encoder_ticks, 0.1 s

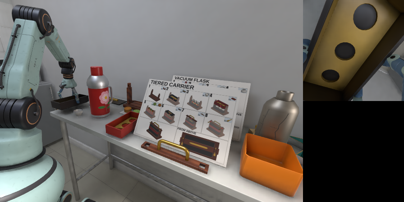R joints -26 14 104 0 48 -53, 408 221 921, 2 10 -99, 20 97 10, 105, tips 0 -79 146, 35 34 147, -41 34 149. Torso joints 182. Base. Camera -342 -585 1238, 91 25 -32, 27 -96 3
1754,2209,3233,2046,2600,1447,105,0,-79,146,35,34,147,-41,34,149,182,0,0,2048

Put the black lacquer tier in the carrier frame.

1754,2213,3230,2048,2604,1447,91,0,-53,151,21,12,143,-29,17,148,208,0,0,2048
